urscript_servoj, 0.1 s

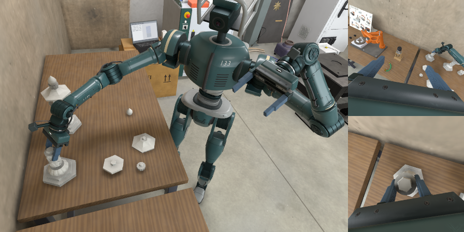R joints 67 40 -54 50 -126 69 22, 671 -446 988, 42 -13 -90, -30 -95 0, 46. L joints 85 55 -28 121 -95 90 30, 435 199 1386, 74 -45 -50, -52 -85 0, 110. Torso joints 479. Base. Camera 995 170 1770, -69 -24 -69, -41 90 10
servoj([1.1609, 0.6992, -0.9396, 0.8657, -2.2070, 1.1963, 0.3820]) # right
rq_move(148) # right
servoj([1.4881, 0.9593, -0.4908, 2.1131, -1.6614, 1.5779, 0.5300]) # left
rq_move(0) # left
set_torso([0.479])
set_base([0.000, 0.000, 0.0000])

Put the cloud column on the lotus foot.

servoj([1.1523, 0.7039, -0.9327, 0.8694, -2.1942, 1.1870, 0.3712]) # right
rq_move(172) # right
servoj([1.4875, 0.9607, -0.4896, 2.1143, -1.6603, 1.5776, 0.5302]) # left
set_base([0.000, 0.000, -0.0001])
